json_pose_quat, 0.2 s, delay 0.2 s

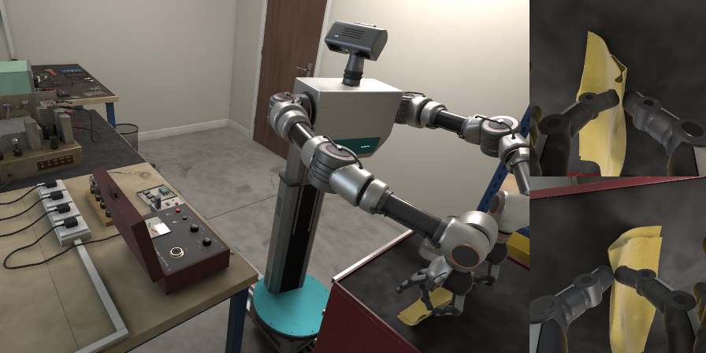R 708 -121 1048, -3 -1 -100, -97 -25 3, 0, tips 0 -12 144, 23 77 145, 0 5 145, -23 78 145. L 662 65 1048, -3 -1 -100, 97 25 -3, 0, tips 0 12 144, 23 -78 145, 0 -5 145, -23 -77 145. Base. Camera 1052 -792 1682, -78 39 -48, 39 92 11
{"right": {"position": [0.708, -0.121, 1.048], "rotation": [0.013, 0.791, -0.612, -0.008], "gripper": 0.000, "thumb": [0.000, -0.012, 0.144], "index": [0.023, 0.077, 0.145], "middle": [0.000, 0.005, 0.145], "ring": [-0.023, 0.078, 0.145]}, "left": {"position": [0.662, 0.065, 1.048], "rotation": [0.009, -0.612, -0.791, 0.012], "gripper": 0.000, "thumb": [0.000, 0.012, 0.144], "index": [0.023, -0.078, 0.145], "middle": [0.000, -0.005, 0.145], "ring": [-0.023, -0.077, 0.145]}, "base": [0.000, 0.000, 0.000]}

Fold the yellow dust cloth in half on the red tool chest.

{"right": {"position": [0.661, -0.134, 1.100], "rotation": [0.000, 0.791, -0.612, -0.001], "thumb": [0.000, -0.006, 0.141], "index": [0.023, 0.077, 0.146], "middle": [0.000, -0.006, 0.140]}, "left": {"position": [0.616, 0.053, 1.100], "rotation": [0.001, -0.612, -0.791, 0.001], "thumb": [0.000, 0.005, 0.141], "middle": [0.000, 0.006, 0.140], "ring": [-0.023, -0.078, 0.145]}}
